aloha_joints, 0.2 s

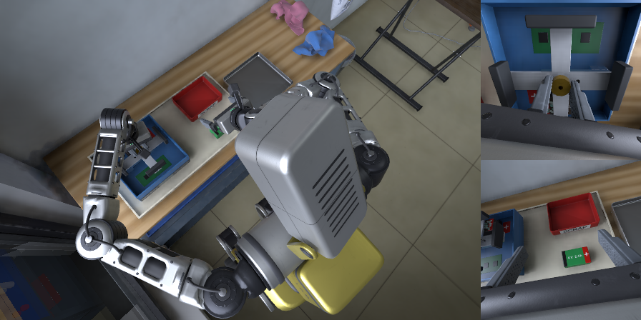R joints 70 31 -70 128 -147 100 75, 460 -72 990, 74 6 -67, 8 -100 0, 110. L joints 82 34 -80 76 -98 94 -147, 536 195 909, 0 0 -100, 14 99 0, 27. Torso joints 376. Base. Camera 112 178 1746, 22 -25 -94, -63 -78 6
[1.438, 0.587, -1.392, 1.325, -1.702, 1.643, -2.562, 0.25, 1.220, 0.546, -1.222, 2.241, -2.567, 1.753, 1.317, 1.00, 0.376, 0.000, 0.000, 0.000]

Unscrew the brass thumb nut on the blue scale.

[1.429, 0.586, -1.378, 1.327, -1.712, 1.649, -2.179, 0.00, 1.220, 0.545, -1.222, 2.241, -2.567, 1.753, 1.317, 1.00, 0.376, 0.000, 0.000, 0.000]
